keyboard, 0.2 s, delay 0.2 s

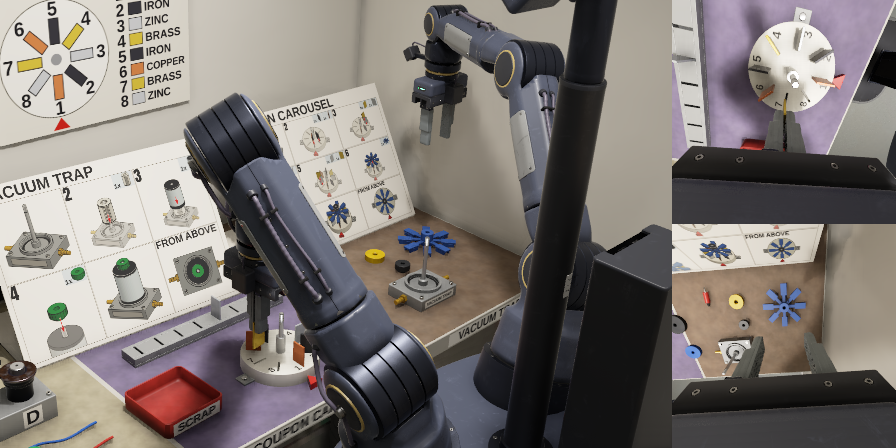R 229 688 1780, 0 100 0, 71 0 70, 50. L -83 834 1297, 0 100 0, 77 0 -64, 2. Base. Camera 930, 2 45 89, 100 -5 0

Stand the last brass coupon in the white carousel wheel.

L> f2 x2
